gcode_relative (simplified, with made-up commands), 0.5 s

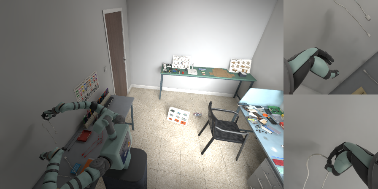R 654 4 1307, 39 35 -85, 92 -7 39, 0, tips 15 32 91, 17 44 92, 5 37 55. L 501 244 1145, 34 0 -94, -94 -1 -34, 28, tips 13 -19 104, 18 -60 105, 4 -60 106. Base. Camera -353 693 2147, 18 -81 -55, -98 -21 -1

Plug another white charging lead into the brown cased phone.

T1 G91 G1 X-5.4 Y42.1 Z1.0 A0.0 B0.0 C0.0 S0.5
T2 G91 G1 X0.0 Y0.0 Z0.0 A0.0 B0.0 C0.0 S27.9
